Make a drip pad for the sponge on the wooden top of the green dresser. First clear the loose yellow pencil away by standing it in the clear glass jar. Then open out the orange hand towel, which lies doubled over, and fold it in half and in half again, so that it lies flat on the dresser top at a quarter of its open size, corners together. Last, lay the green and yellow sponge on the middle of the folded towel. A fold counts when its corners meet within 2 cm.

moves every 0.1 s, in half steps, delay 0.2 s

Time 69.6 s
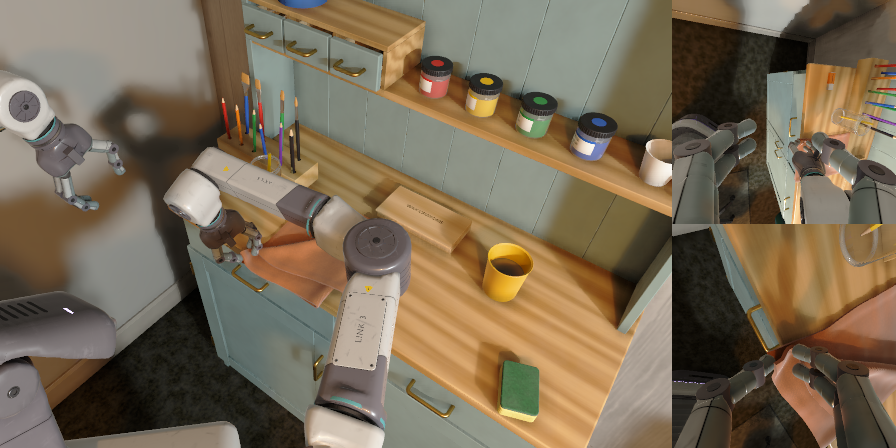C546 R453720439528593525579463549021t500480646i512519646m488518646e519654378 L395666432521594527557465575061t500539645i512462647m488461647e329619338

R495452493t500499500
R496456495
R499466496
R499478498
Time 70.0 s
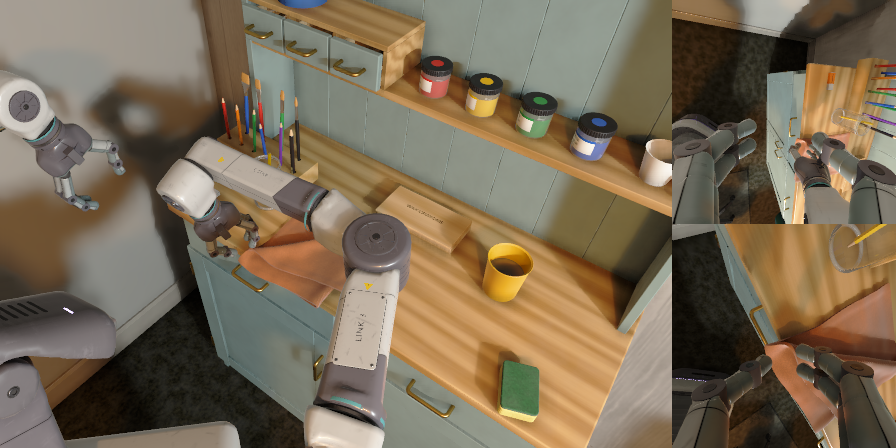C546 R452713438528593525579463549025t500478646i512521647m488521647e518652378 L395666432521594527557465575061t500539645i512462647m488461647e329619338

R501488497
hold
hold
hold
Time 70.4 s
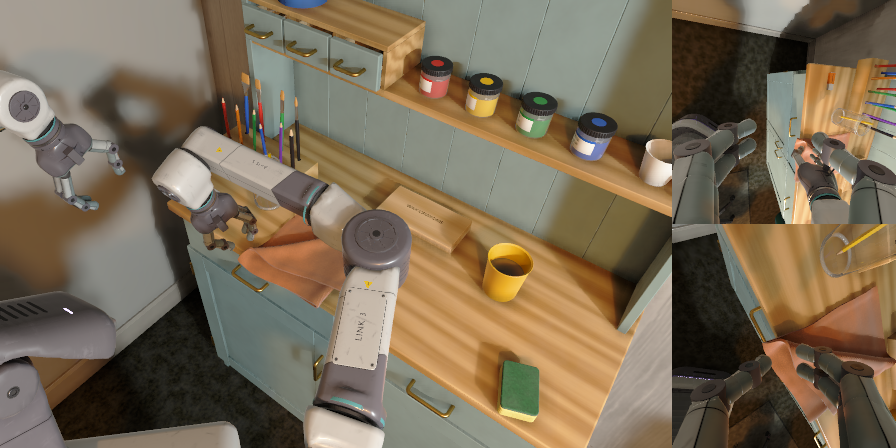C546 R452708438528593525579463549026t500478646i512521647m488521647e518650378 L395666432521594527557465575061t500539645i512462647m488461647e329619338

R505498496500504500500t500498500i500502500m500502500
R510496494501508502500
R518496491501516504500
R525496488502524506500
R533496485501530508500
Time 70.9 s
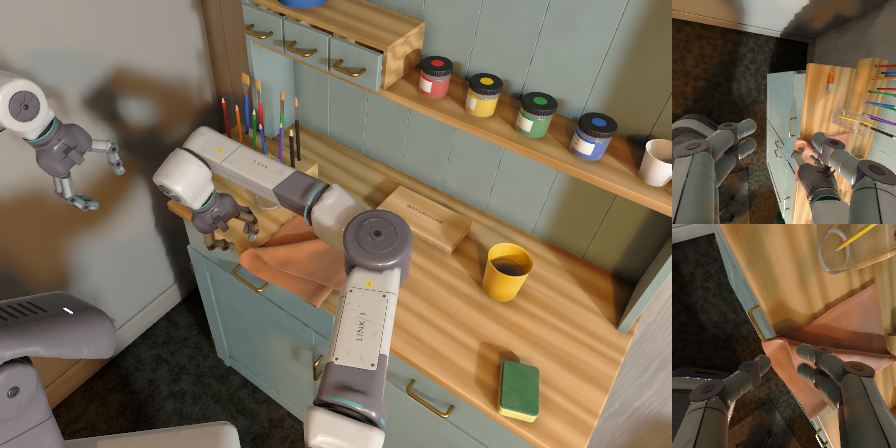C546 R453708438528593524581464545029t500476646i512522647m488523647e520650377 L395666432521594527557465575061t500539645i512462647m488461647e329619338

R536494483501534508500
R538494483501536508500
R538494483501536508500
R536496483501534508500
